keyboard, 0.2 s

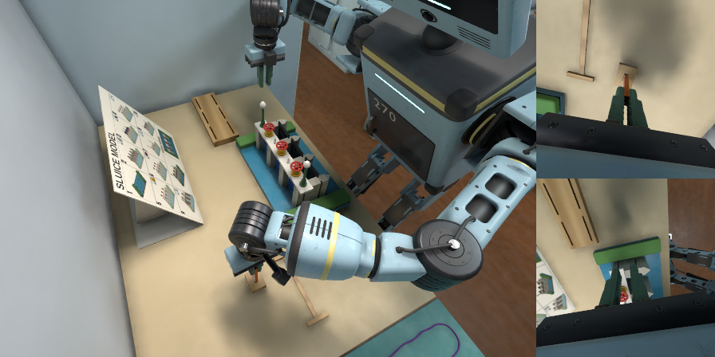R -4 522 795, -1 100 0, 90 1 44, 16. L -24 654 236, -1 100 0, -88 -1 -47, 7. Base. Camera 757, 1 79 61, 100 -1 0

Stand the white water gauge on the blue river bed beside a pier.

L> d5 r29 w1 x7
